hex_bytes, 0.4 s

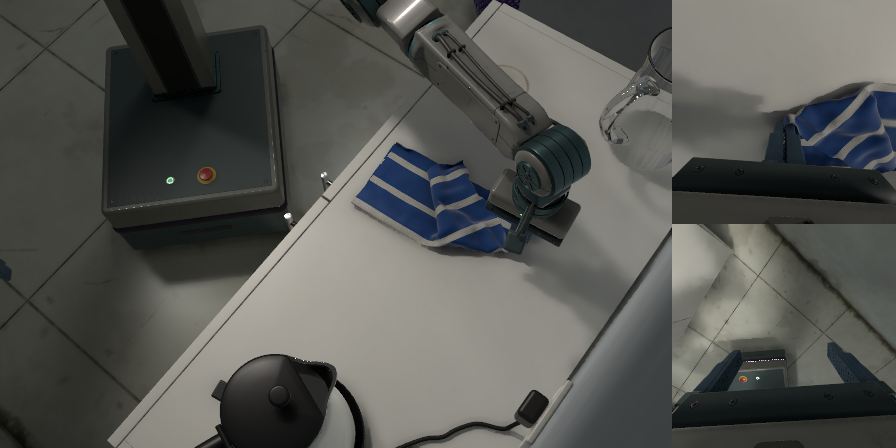R -701 1090 430, 0 100 0, -99 0 -11, 110. L 172 1013 431, -7 100 -6, -84 -3 54, 2. Camera 1839, -8 91 42, 100 9 0

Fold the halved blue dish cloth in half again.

8008008008008008000007FE8117F6800800800FFF
